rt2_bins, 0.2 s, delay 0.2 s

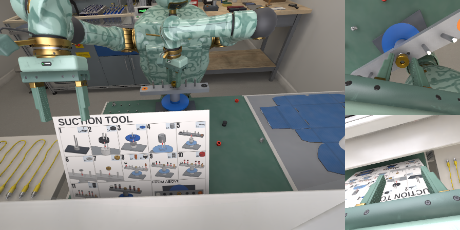R 723 -246 335, 50 -2 -87, -1 -100 2, 75. L 375 -6 179, 0 0 -100, -69 -72 0, 35. Base. Camera 986 -5 577, -72 -2 -70, 2 100 -5

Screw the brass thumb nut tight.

0 128 128 128 128 128 128 81 129 128 128 128 128 170 174 128 128 128
